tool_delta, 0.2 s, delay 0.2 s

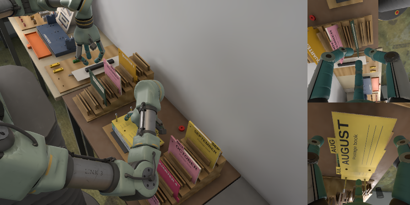R -5 796 584, -9 99 7, -96 -7 -26, 142, tips 0 -86 144, 74 43 144, -74 43 145. L -213 615 795, 0 100 0, -58 0 -82, 28, tips 0 23 146, 19 -11 146, -19 -11 147. Base. Camera 870, 4 73 68, 100 -5 0

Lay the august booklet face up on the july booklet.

R501499510500500500500t500500500i500500500m500501500 L500500500500500500501t500500500i500500500m500500500 B500500500
